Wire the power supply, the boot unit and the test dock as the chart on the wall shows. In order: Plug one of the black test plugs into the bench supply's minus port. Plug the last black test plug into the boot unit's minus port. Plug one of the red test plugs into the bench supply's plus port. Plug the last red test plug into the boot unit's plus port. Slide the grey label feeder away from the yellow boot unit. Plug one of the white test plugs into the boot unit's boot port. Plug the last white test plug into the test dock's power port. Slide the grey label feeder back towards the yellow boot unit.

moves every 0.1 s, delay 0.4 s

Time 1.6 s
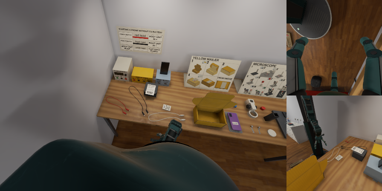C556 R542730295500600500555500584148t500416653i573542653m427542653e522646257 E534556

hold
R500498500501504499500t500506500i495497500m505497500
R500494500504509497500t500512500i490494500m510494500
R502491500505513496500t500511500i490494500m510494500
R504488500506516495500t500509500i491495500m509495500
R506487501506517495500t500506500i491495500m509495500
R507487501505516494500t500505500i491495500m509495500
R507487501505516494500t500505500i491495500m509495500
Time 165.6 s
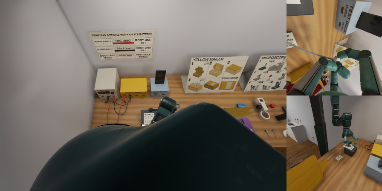C563 R545680329534571562534429562025t500528603i515509638m486508636e501645248 E458562

R461516523496484501500
R463514520496484501500
R467512515495484501500
R475509509496487501500
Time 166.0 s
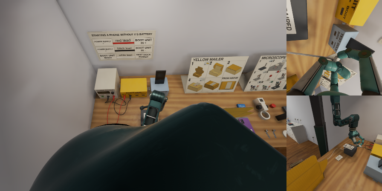C563 R528685340517574565519433572025t500528603i516509638m486508636e501645253 E458562

R484505503497491501500
R493502501499495501500
R498501500
R500500500500500500500
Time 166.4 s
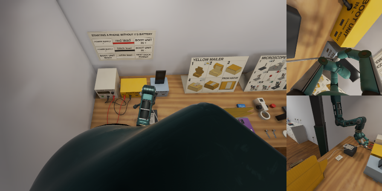C563 R512691347502579561501439579025t500528603i516509638m486508636e500643261 E458562

hold
hold
hold
hold
hold
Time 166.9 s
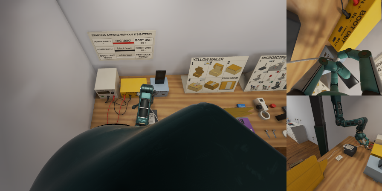C562 R509692348497580560496440580025t500528603i516509638m486508637e500643263 E458562

R500504499e500504500
R500512500e500512500
R500519500e500519500
R500522500e500521500
R500523500e500521500
R500519500e500521500
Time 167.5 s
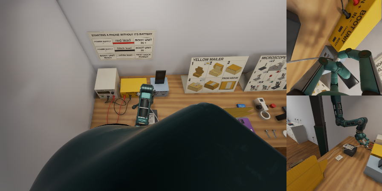C562 R509692348497580560497440580025t500528603i516509638m486508637e500643262 E458562

R500511500e500515500
hold
hold
hold
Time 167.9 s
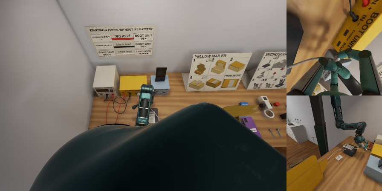C563 R509693348497580560497440580025t500528603i516509638m486508637e500643262 E458562

hold
R499503504
R497506508501499500500
R495511511501498500500
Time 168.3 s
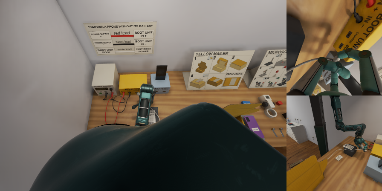C563 R509692348497580560497440580026t500528603i516509638m486508637e500643262 E458562

R494516511501498501500
R495519509501499501500
R496519506502499500500
R497514504
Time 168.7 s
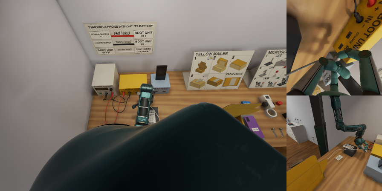C562 R508693350497580561496439579026t500528603i516509638m485508637e500643264 E458562

R498509502501499500500
R499504502
hold
hold
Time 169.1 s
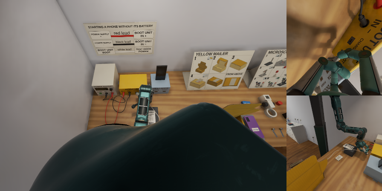C563 R506701353495578562495438578026t500528603i515509637m485509637e500642266 E458562

hold
hold
hold
hold
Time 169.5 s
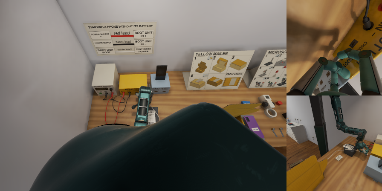C562 R506703354495578563494437578026t500528603i515509637m485509637e500642267 E458562

R498500502501503500500
R497499503502505500500
R497499503
R499500504
R500501505
hold
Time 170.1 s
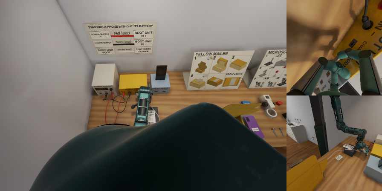C562 R505703355496577563496436577026t500528603i515509637m485509637e499642266 E458562

R500500502
hold
hold
hold
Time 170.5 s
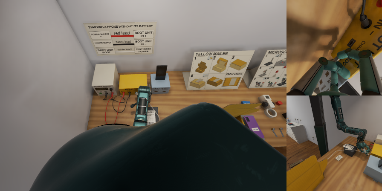C562 R505703356497577564497436577026t500528603i515509637m484509637e499642267 E458562

hold
R500501500502503499500
R499501500503505498500
R499500501502503499500
R499500502
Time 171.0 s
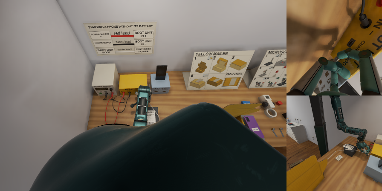C562 R505703356497577564497436577026t500528603i515509637m484509638e499642267 E458562

R500501502
hold
hold
hold
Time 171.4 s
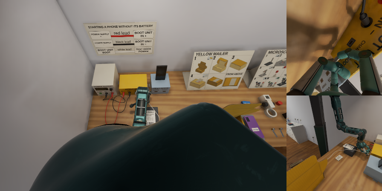C562 R505703356501575566500434575026t500528603i515509637m484509638e499642266 E458562

hold
hold
hold
hold
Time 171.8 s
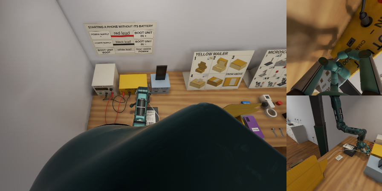C562 R505703357501575566500434575026t500528603i515509637m484509638e499642266 E458562

hold
hold
hold
hold
hold
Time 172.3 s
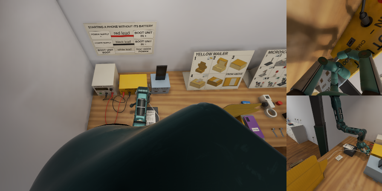C562 R505703357501575566500434575026t500528603i515509637m484509638e499642266 E458562

hold
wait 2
R500501501
R500502501
R500503502
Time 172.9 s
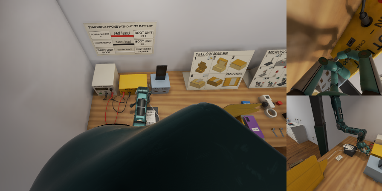C562 R505703357501575566500434575025t500528603i514508636m484509638e499642266 E458562

R500504503
hold
R499503503
R499502504
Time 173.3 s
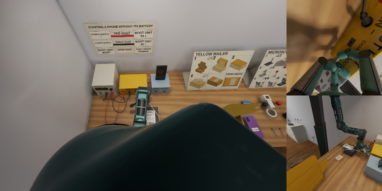C562 R505703357501575566500434575026t500528603i514508636m484509638e499642266 E458562

hold
hold
R499501502
R499502501500501500500
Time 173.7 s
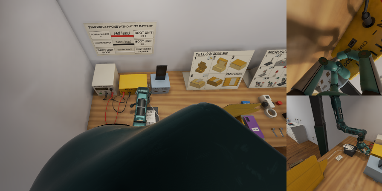C562 R505704357501575566500433575026t500528603i514508636m484509638e499642267 E458562

R499502500500504500500
R498502500500507500500
R499502500500506500500
hold
hold
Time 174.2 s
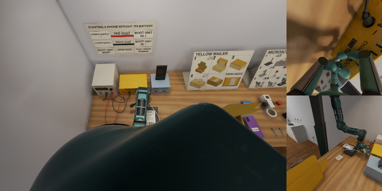C562 R505704357502575567500433575026t500528603i514508636m484509638e499642267 E458562

R500502501499503500500
R499501501499505500500
R499501502500504500500
R499501503
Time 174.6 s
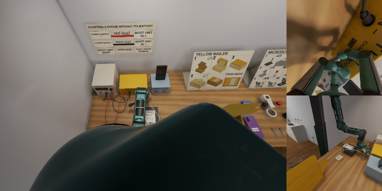C562 R505704357506574567506433574026t500528603i514508636m484510638e498642266 E458562

R500501504
R500501504
R500501504
hold
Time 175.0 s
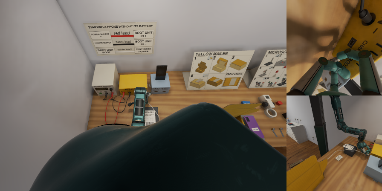C562 R505704357510574566509433574026t500528603i514508636m483510638e498642266 E458562

hold
hold
hold
hold
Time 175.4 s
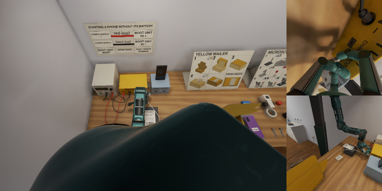C562 R505704357510574566510433574026t500528603i514508635m483510638e498642267 E458562

R500500503
hold
R500500502
hold
hold
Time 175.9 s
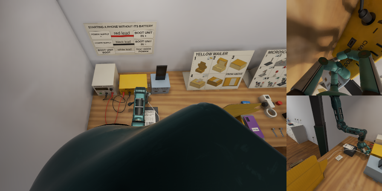C562 R505704358510574566510433574026t500528603i514508635m483510638e498642267 E458562

hold
hold
R499500502500502501500
R499500502499504503500
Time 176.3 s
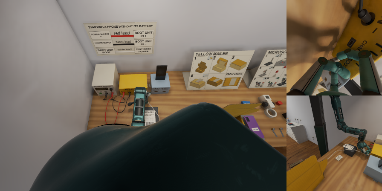C562 R505704357510574566510433574026t500528603i514508635m483510638e498642267 E458562

R499501502499505504500
R499501502500505503500
R499501503500503502500
hold
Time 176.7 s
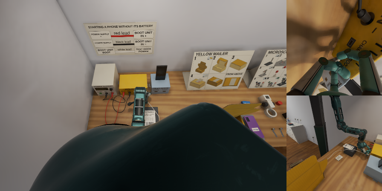C562 R504704357510575566512433574026t500528603i514508636m483510638e498642267 E458562

R500501504
hold
R500501504
hold
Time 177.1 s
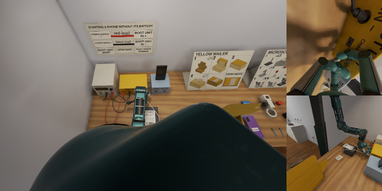C562 R504704357511576565519435573026t500528603i513508635m482510638e498642268 E458562

hold
hold
hold
R500500504
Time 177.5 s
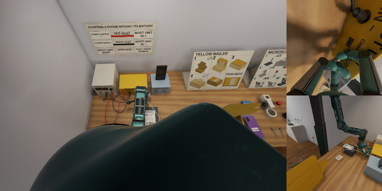C562 R504704358510576565519435573026t500528603i513508635m482510638e498642268 E458562

hold
R500499504
hold
hold
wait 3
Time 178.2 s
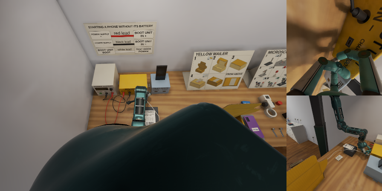C562 R504704358510576565519435573026t500528603i513508635m482510638e498642268 E458562

hold
R500501504
hold
R500502504
R500503504
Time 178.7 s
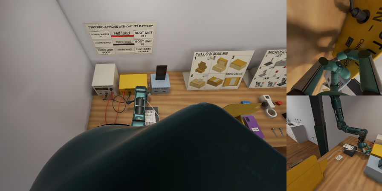C562 R504704358510576564519435574026t500528603i513508635m482510638e498642268 E458562

R500503504
R500504504
hold
hold
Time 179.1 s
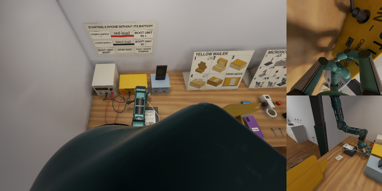C562 R504704358510576565519435573026t500528603i513508635m482510638e498642268 E458562

hold
hold
hold
R499501503
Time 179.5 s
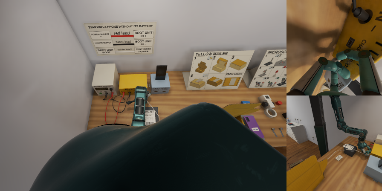C562 R504705358510575565519434573026t500528603i513508635m482510638e498642269 E458562

R498501503
hold
R497501503
hold
hold
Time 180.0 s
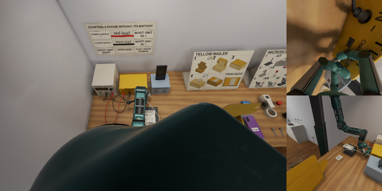C562 R504705358511575565519434573026t500528603i513508635m482510638e498642268 E458562

hold
hold
hold
R499501502
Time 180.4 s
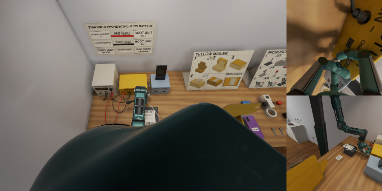C562 R503705358511575565519434573026t500528603i513508635m482510638e498642268 E458562

R500501501
hold
R501501499
hold
hold
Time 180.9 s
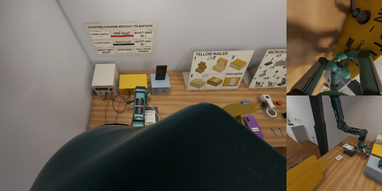C562 R503704358511575565519434573026t500528603i513508635m482510638e498642268 E458562

hold
hold
hold
R500501501502500500500
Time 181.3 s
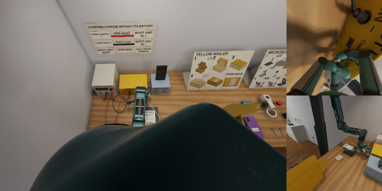C562 R504704357510575565519434573026t500528603i513508635m482510638e498642267 E458562

R500501501504500500500
R500500501505500500500
R500500501505500500500
hold
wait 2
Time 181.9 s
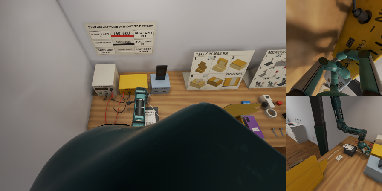C562 R504705357510574567518432571026t500528603i513508635m482510638e498642266 E458562

hold
hold
R501500502500500501500
R501500503500500502500
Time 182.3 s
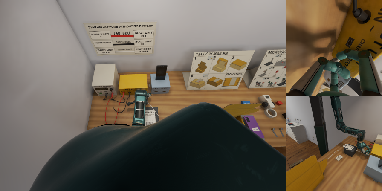C562 R504705357510571570518429568026t500528603i513508635m482510638e498643264 E458562

R500499503500500502500
R500499504
hold
R500500504
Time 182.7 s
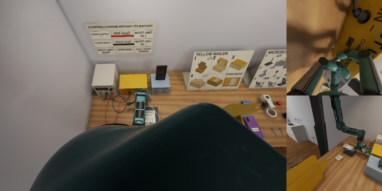C562 R504705357509571570519430569026t500528603i513508635m482510638e498643264 E458562

hold
hold
hold
hold
